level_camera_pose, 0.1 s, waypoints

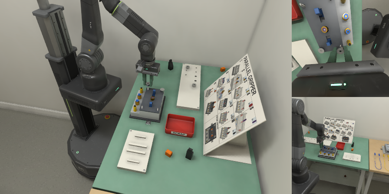R 8 670 827, 1 100 0, -95 0 32, 22. Base. Camera 774, 0 68 73, 100 1 0
R502667457501600500405500532022 B500500500

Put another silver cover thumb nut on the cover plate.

R502669457500600500405500532000
